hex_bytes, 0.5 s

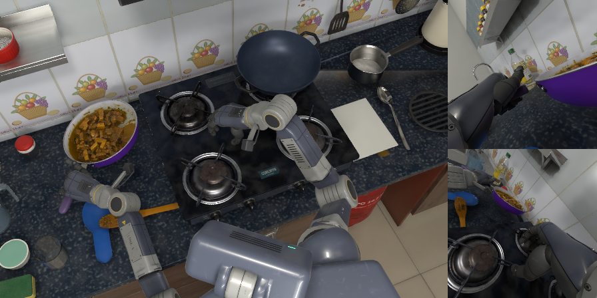R -24 1089 723, -15 99 8, -87 -17 47, 47, tips 15 16 125, 21 78 125, 4 78 125, -12 78 121, -28 80 109. L -484 1245 668, -50 77 40, 77 61 -21, 0, tips 54 -100 78, 22 -40 75, 5 -38 69, -11 -38 62, -28 -44 68. Base. Camera 1351, -2 85 53, 100 2 0

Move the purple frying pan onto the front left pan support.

80080080080080080081B8008008008008008008008008008008008008008008008E16884E4987843894FFF8008008007F880C7F48008008008018137D87FF8007F3800800800
